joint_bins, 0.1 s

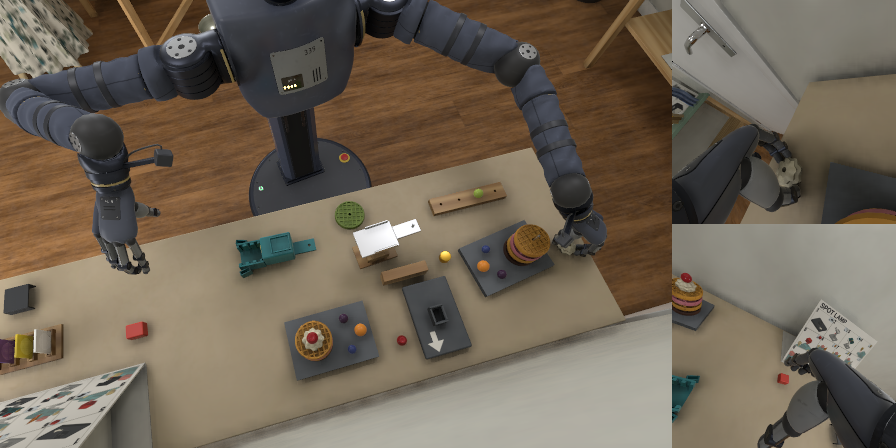R joints 92 99 -66 133 -104 91 -123, 379 -421 224, 0 0 -100, 91 -42 0, 96, tips 15 -12 123, 21 106 124, 4 106 125, -13 107 122, -28 104 102. L joints 76 48 -83 60 50 -65 67, 689 471 15, 0 -1 -100, -70 -71 0, 38, tips 15 -17 125, 24 -70 126, 6 -71 125, -10 -40 67, -21 -39 59. Torso joints 604. Camera 764 -169 932, -36 13 -92, 38 92 -2

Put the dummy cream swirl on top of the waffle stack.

128 129 128 128 128 128 128 255 128 128 128 128 128 128 128 128 128 128 128 128 128 128 128 130 129 129 130 128 126 127 57 128 125 128 128 129 128 128 129 127 128 128 127 128 128 127 128
